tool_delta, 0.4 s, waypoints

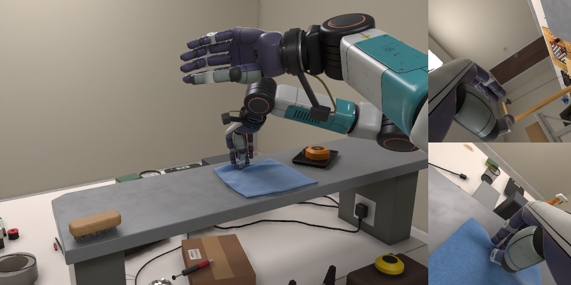R 57 390 1072, 4 100 -2, -39 4 92, 1, tips 15 39 123, 21 58 122, 3 52 124, -12 48 120, -27 54 107. L -30 97 646, -95 15 -28, 28 0 -96, 30, tips 15 -25 122, 21 -70 123, 4 -70 123, -12 -71 120, -28 -72 108. Camera 409, 0 30 96, 100 1 0

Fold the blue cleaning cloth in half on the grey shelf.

R499479456480501500499t500502499i500502500m501495498r500500500l500500500 L500500500500500500501t500500500i500501500r500500500l500500500
